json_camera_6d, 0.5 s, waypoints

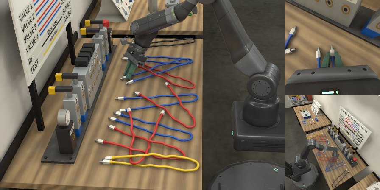R -68 -89 1999, -40 87 28, -47 -46 75, 15. Base. Camera 1025, -5 -84 -54
{"arm": {"position": [-0.068, -0.089, 1.999], "rotation": [-0.787, -0.171, -0.593, -0.468, -0.461, 0.754], "gripper": 0.015}, "base": [0.000, 0.000, 0.000]}

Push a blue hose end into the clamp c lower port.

{"arm": {"position": [-0.069, -0.127, 1.974], "rotation": [-0.787, -0.169, -0.594, -0.468, -0.463, 0.752], "gripper": 0.000}, "base": [0.000, 0.000, 0.000]}
